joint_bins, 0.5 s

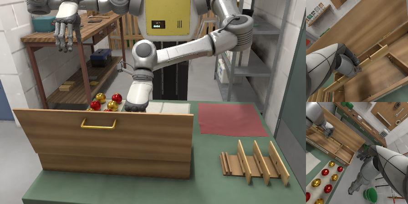R joints 37 86 -13 125 -104 83 -133, 492 -328 322, 0 0 -100, 100 0 0, 104, tips 9 -10 133, 25 112 135, 7 113 135, -11 113 131. L joints 75 22 -82 85 37 -71 87, 734 -68 120, 5 -1 -100, -100 4 -5, 0, tips 17 -44 133, 24 -58 136, 6 -57 134, -11 -46 60. Torso joints 781. Base. Camera 1345 72 539, -88 -12 -47, -11 99 -3

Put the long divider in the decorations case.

128 128 128 128 128 128 128 255 128 128 128 128 128 128 128 128 128 128 128 128 123 132 126 133 114 136 130 0 127 128 128 128 128 128 128 128 128 128 128 128 128 128 128 128
